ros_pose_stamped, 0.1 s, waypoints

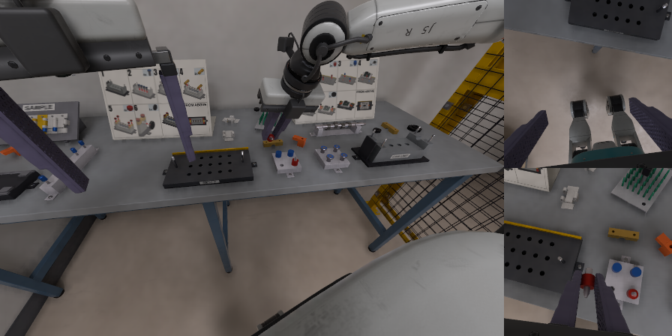R 498 -265 147, 44 2 -90, -21 -97 -12, 21. L 371 30 249, 0 0 -100, 0 -100 0, 128. Base. Head -26 43. Camera 145 -37 405, 66 -32 -68, -44 -90 0
right_pose: {position: {x: 0.4979, y: -0.2652, z: 0.1470}, orientation: {x: -0.967, y: 0.116, z: -0.223, w: 0.035}}
right_gripper: {position: 0.0207}
left_pose: {position: {x: 0.3714, y: 0.0302, z: 0.2488}, orientation: {x: -1.000, y: 0.000, z: 0.000, w: 0.000}}
left_gripper: {position: 0.1280}
base: {forward: 0.0000, left: 0.0000, turn_left: 0.000}
head: {pan: -0.450, tilt: 0.749}

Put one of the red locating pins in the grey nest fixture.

right_pose: {position: {x: 0.5012, y: -0.2667, z: 0.1463}, orientation: {x: -0.965, y: 0.197, z: -0.169, w: 0.028}}
right_gripper: {position: 0.0000}
left_pose: {position: {x: 0.3714, y: 0.0306, z: 0.2487}, orientation: {x: -1.000, y: 0.000, z: 0.000, w: 0.000}}
base: {forward: -0.0004, left: 0.0000, turn_left: 0.000}
head: {pan: -0.448, tilt: 0.749}
